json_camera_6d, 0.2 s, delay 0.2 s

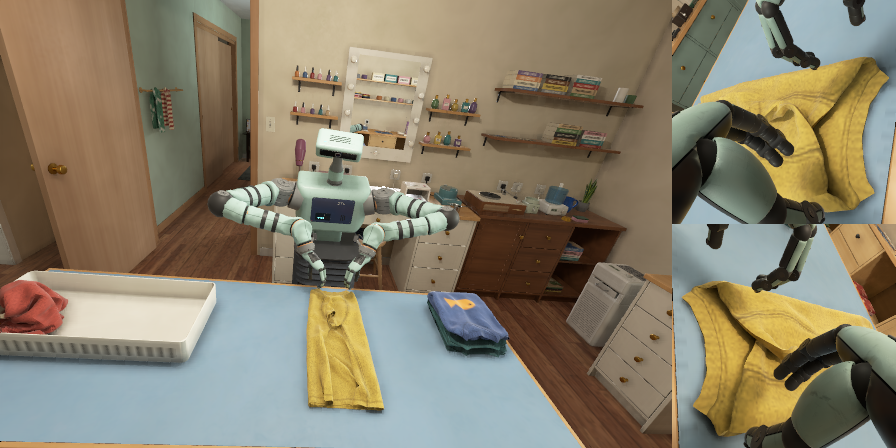R -75 210 1112, -12 90 41, 71 36 -61, 44, tips 12 11 105, 18 67 106, 3 68 106. L 60 218 1127, -11 90 41, 58 -28 77, 43, tips 13 -11 104, 18 -67 105, 3 -67 105. Base. Camera 1514, 11 -91 -41
{"right": {"position": [-0.075, 0.210, 1.112], "rotation": [0.698, -0.219, 0.682, 0.707, 0.365, -0.606], "gripper": 0.044, "thumb": [0.012, 0.011, 0.105], "index": [0.018, 0.067, 0.106], "middle": [0.003, 0.068, 0.106]}, "left": {"position": [0.060, 0.218, 1.127], "rotation": [-0.810, -0.325, 0.489, 0.576, -0.276, 0.770], "gripper": 0.043, "thumb": [0.013, -0.011, 0.104], "index": [0.018, -0.067, 0.105], "middle": [0.003, -0.067, 0.105]}, "base": [0.000, 0.000, 0.000]}

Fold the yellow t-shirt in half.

{"right": {"position": [-0.079, 0.241, 1.125], "rotation": [0.642, -0.245, 0.726, 0.758, 0.347, -0.553], "gripper": 0.047, "thumb": [0.013, 0.010, 0.105], "index": [0.018, 0.069, 0.106], "middle": [0.003, 0.069, 0.106]}, "left": {"position": [0.054, 0.249, 1.141], "rotation": [-0.763, -0.346, 0.546, 0.636, -0.254, 0.728], "gripper": 0.047, "thumb": [0.013, -0.010, 0.104], "index": [0.018, -0.069, 0.105], "middle": [0.003, -0.069, 0.105]}, "base": [0.000, 0.000, 0.000]}
